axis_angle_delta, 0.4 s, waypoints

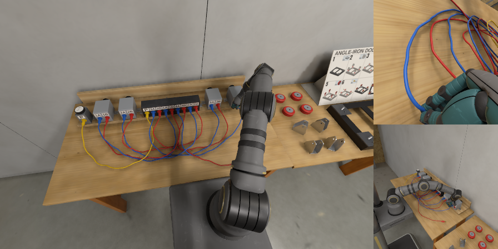R 534 -200 907, 28 -13 -95, -38 89 -23, 0, tips 16 35 103, 21 44 106, 7 46 106. Base. Head -9 55. Camera 6 148 1553, 57 -9 -82, -15 -99 0

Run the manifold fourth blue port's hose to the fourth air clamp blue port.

position: -0.5 0.3 0.0; gripper: 1.6; thumb: -0.3 -1.2 0.1; index: 0.0 1.4 0.0; middle: -0.2 1.1 -0.1
base: 0.1 0.0 0.0
head: 0.1 0.0
